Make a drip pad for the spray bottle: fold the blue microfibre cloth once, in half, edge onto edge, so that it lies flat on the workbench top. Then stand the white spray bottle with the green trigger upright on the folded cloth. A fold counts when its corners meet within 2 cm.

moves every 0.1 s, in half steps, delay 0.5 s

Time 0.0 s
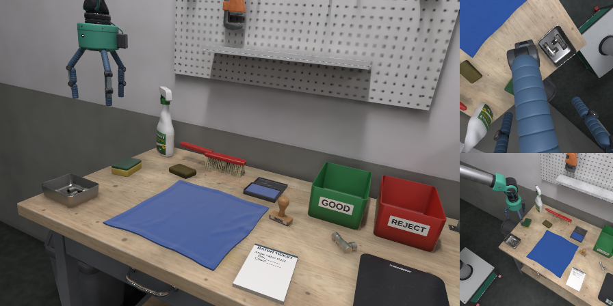C520 R412548466500600500456500410128e305415430

hold
R504506497500504500500
R514516494500512500500
R526528489500520500500
R534536486500528500500
R539542482500532500500
R541544481500534500500
R543546482501534498500
R543546482499534497500
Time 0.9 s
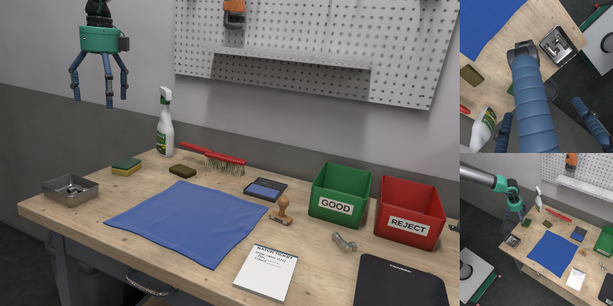C520 R415550465500600500450500413128e306416430

R542546479499534497500
R541544481501534498500
R541544481501534498500
R543546482499534497500
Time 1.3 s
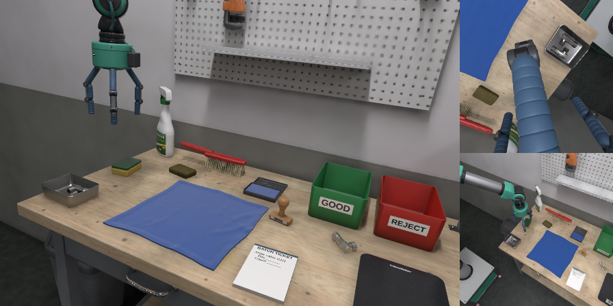C520 R423560461499600500430499428128e315423430

R541546481498534499500
R539542482501534498500
R537540485501534498500
R534540486499534497500
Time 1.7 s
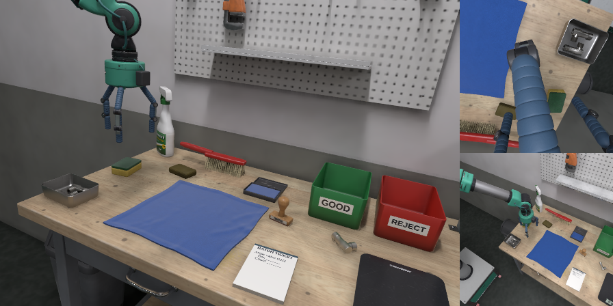C520 R433570457499600500414500449128e324431429

R532540485499534497500
R530538486501534498500
R531544484501532498500
R535554484498532499500
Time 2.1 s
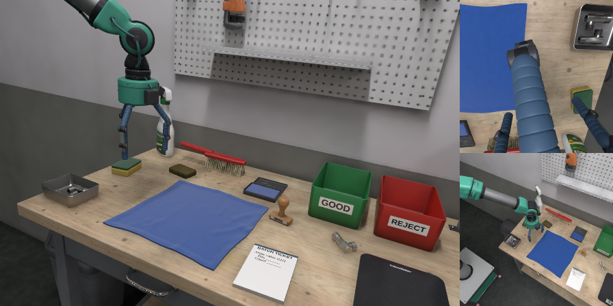C520 R442580453499600500403499474128e333441428

R535558484498532499500
R529554488501530498500
R522550489501530498500
R519548489499532497500
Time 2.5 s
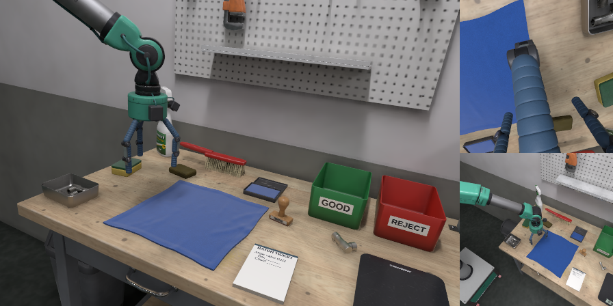C520 R449588450500600500400500500128e340449428

R514544494499528497500
R509534496501522498500
R506526496501514498500
R504526497
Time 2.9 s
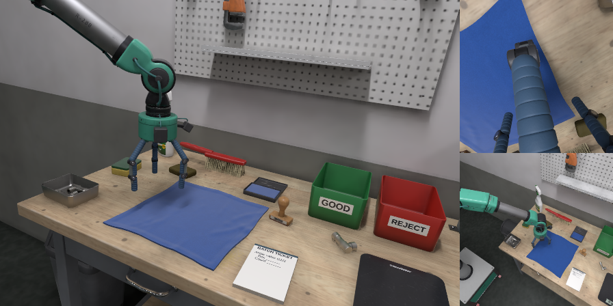C520 R456601446499600500403499524128e347461427

R503524499
R500522500
R500518500
hold
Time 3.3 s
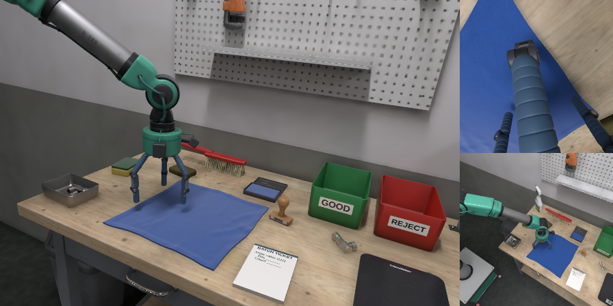C520 R459610445500600500410500543128e351469426

hold
hold
hold
hold
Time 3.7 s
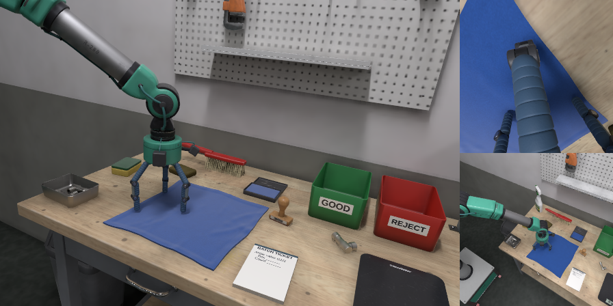C520 R459615445500600500410500544128e352473426

R498504499
R500510500
R500510500
hold
hold
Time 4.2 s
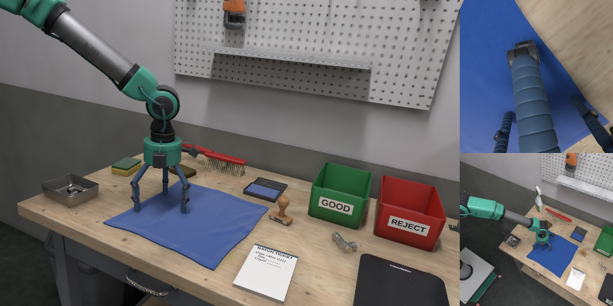C520 R459616445500600500410500544128e353473426

R488504501
R479502503
R467504503
R462504503
R460502504
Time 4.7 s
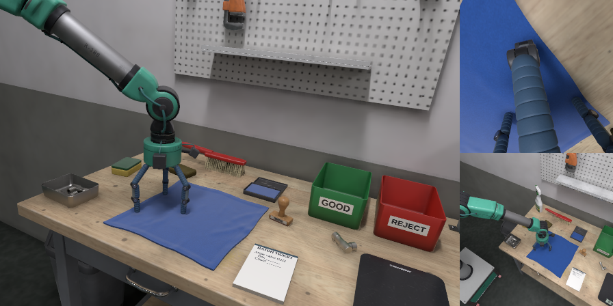C520 R459616445500600500410500544128e353474426

R458502503
R461504502
R461502502
R467502503
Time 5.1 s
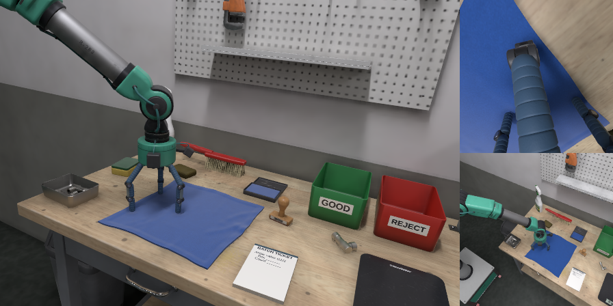C520 R455616445500600500410500544128e351471427

R474504502
R486502502
hold
hold
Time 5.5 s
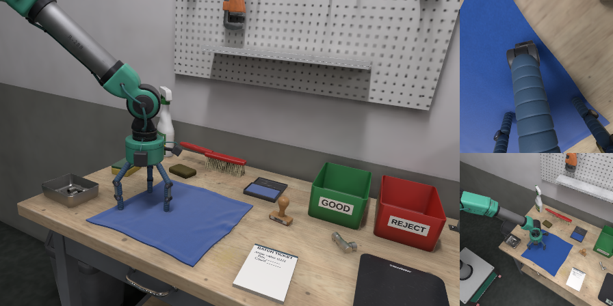C520 R446616446501600500410501544128e347465427

hold
R499480497
R505458491500502500490
R519442472
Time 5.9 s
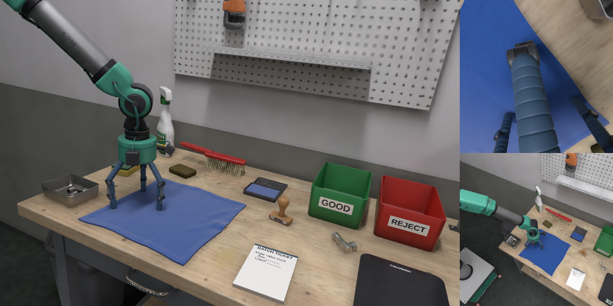C520 R442616447501600500410500544128e345461427

R534444450500500500477
R545454433499498502500
R546464427501496503462
R551478423502492501500
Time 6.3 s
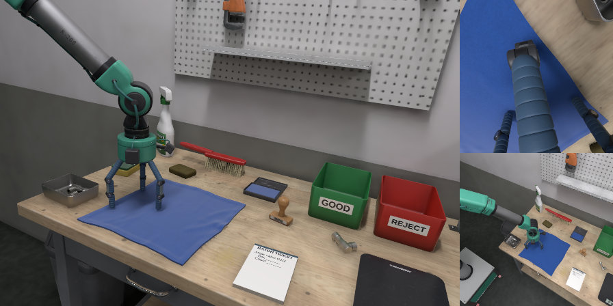C520 R442614446500600500410500544128e344460427

R553488419503490499478
R554494420503490499500
R553498419502488501483
R553498419503488499500
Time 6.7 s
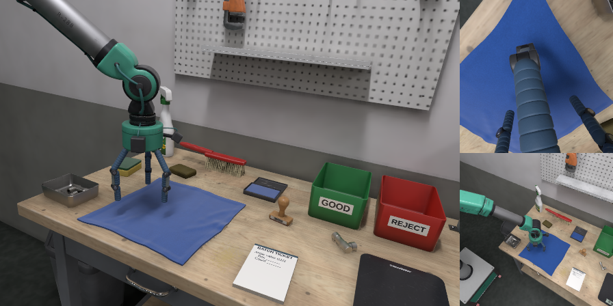C520 R450602435500600500410500544111e344457422

R553498419503490499484
R553496419503490499500
R552498421503490499487
R545500429503490499500
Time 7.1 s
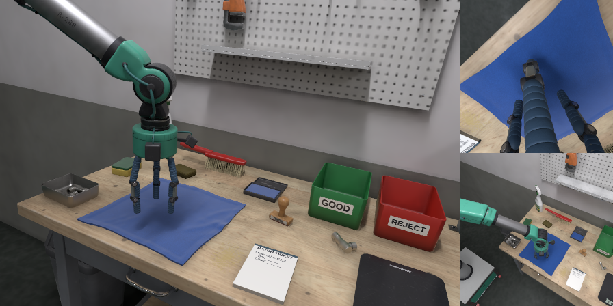C520 R461600417499600503407498537073e350462411

R540498440501492498495
R531500457501494498500
R519498472500496500500
R509500487
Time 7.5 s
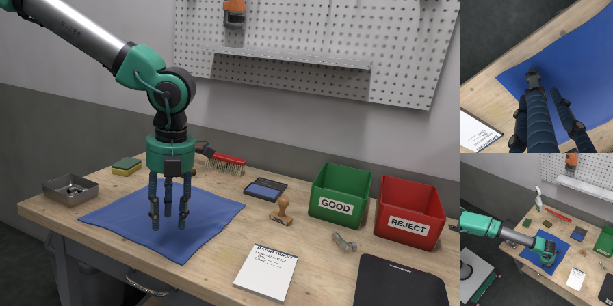C520 R473599399498600505404497528046e356473401

hold
hold
R498498499
R500502500
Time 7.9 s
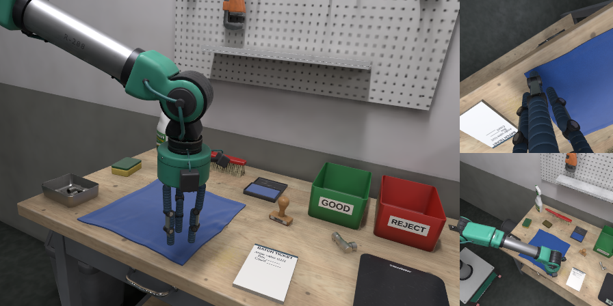C520 R480599387498600507403496523034e361485394

R502520501
R502540501500498500500
R501546503
R502536501
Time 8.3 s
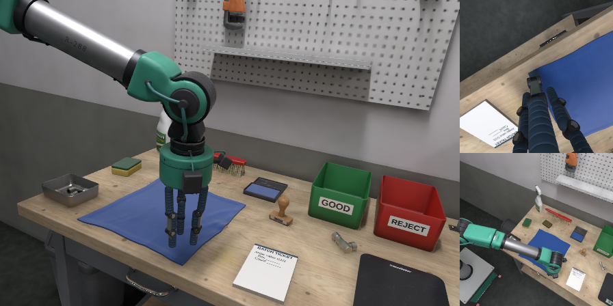C520 R481599386498600506403496522034e362487393

R500530500
R500526500
R499522502
R499520502
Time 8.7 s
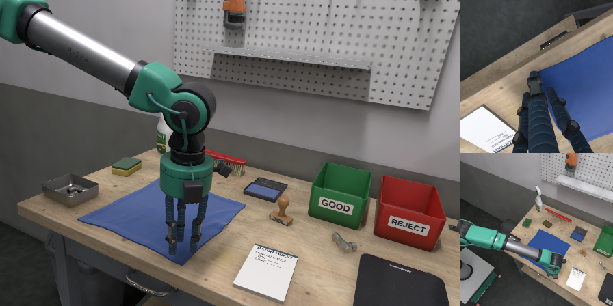C520 R481604386497600506402496522034e362490393

R500514500
hold
hold
R498502499500500500491
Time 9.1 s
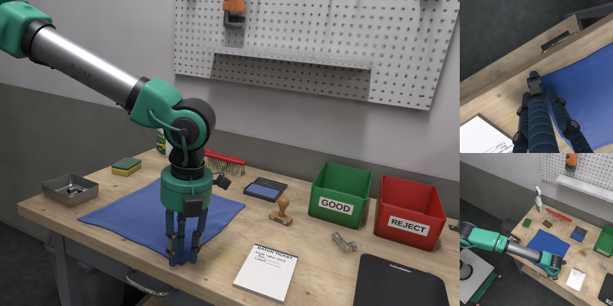C520 R482612387497600506402496522034e363495393

R497500501500500500482
R497500505502500501500
R496502507503500499474
R496502507503500499500
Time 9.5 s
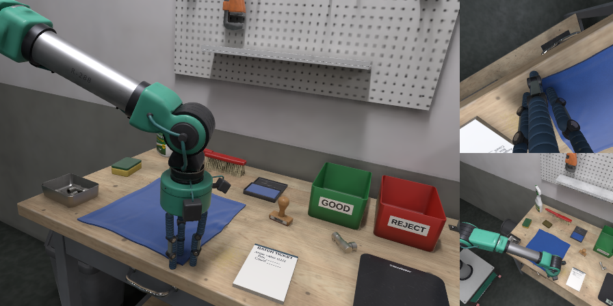C520 R482613387498600506402496522034e363497393

R496500507502500501491
R498502508502500501494
R498500508500500500494
R496500507500500500494
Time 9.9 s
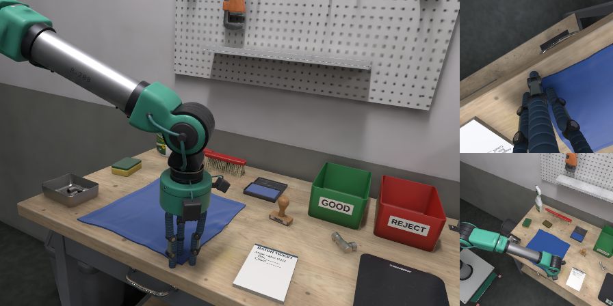C520 R481613387497600508402496522028e363496393

R498498508
R494482517496496500495
R489462530492490498495
R484446548489486495495
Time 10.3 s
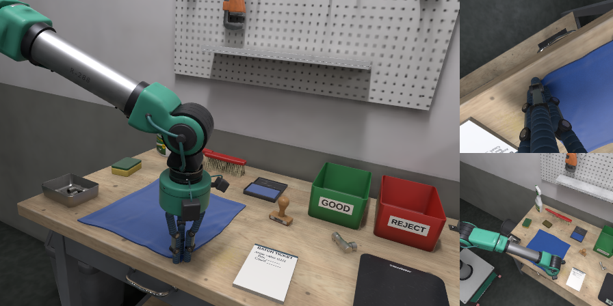C520 R481613389498600509402496521013e363495393

R480446557489484495500
R478458570492478498500
R477474576496472500500
R476488578499470502500
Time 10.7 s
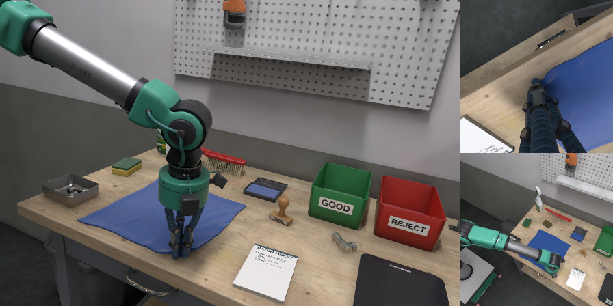C520 R480613391497600508402496520010e363493395

R473492576501470503500
R473498567500470500500
R472502560500470500500
R466502553502470501500
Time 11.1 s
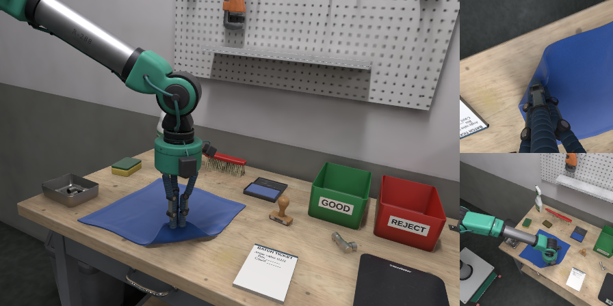C520 R475601406501600500400501504009e358478404

R466504545502470501500
R459502535502470501500
R456502529500472500500
R452502518500470500500
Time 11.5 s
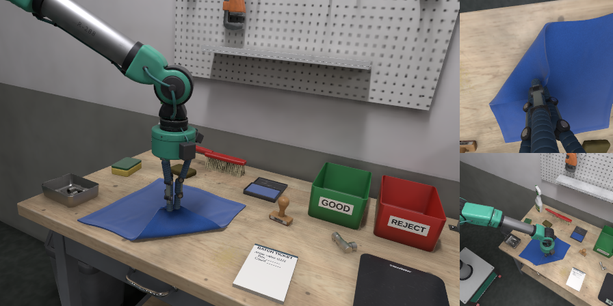C520 R469600421501600499402500481007e355471413

R450498510502470501500
R448498505501470503500
R448500500499470502500
R447500498500470500500
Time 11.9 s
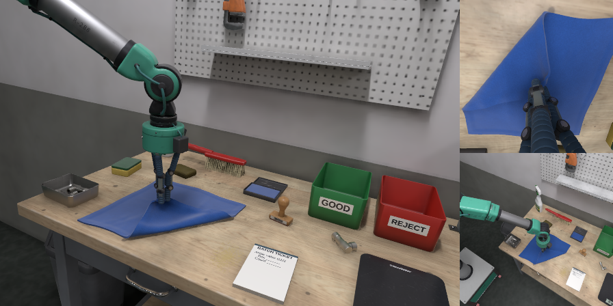C520 R461601431500600500409500459007e351465418

R444498491502470501500
R446502488499470502500
R446508486499470502500
R444518487499470502500
